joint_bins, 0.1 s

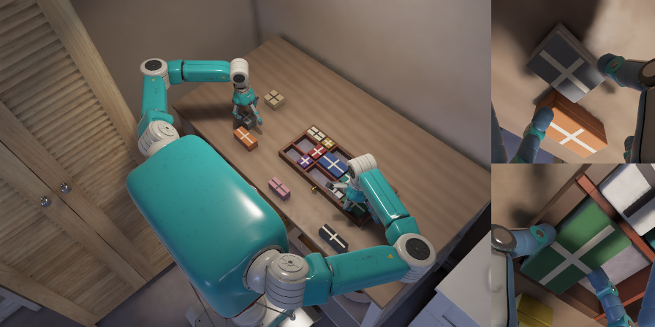R joints 66 41 -68 100 75 -88 70, 443 -151 49, 0 0 -100, 100 -1 0, 40, tips 0 -27 123, 92 0 113, 0 26 123, -92 0 112. L joints 50 76 -55 105 -97 82 39, 429 401 74, 0 0 -100, 100 0 0, 55, tips 0 34 123, 82 0 118, 0 -34 123, -82 0 118. Torso joints 455. Base. Camera -121 -517 1261, 27 50 -82, 77 -62 -13

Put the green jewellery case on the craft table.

129 129 129 130 130 126 129 50 128 128 128 127 128 129 128 128 128 129 128 129 132 121 127 126 126 131 132 115 128 128 128 130 128 127 128 128 128 126 128 127 128 128 128 128
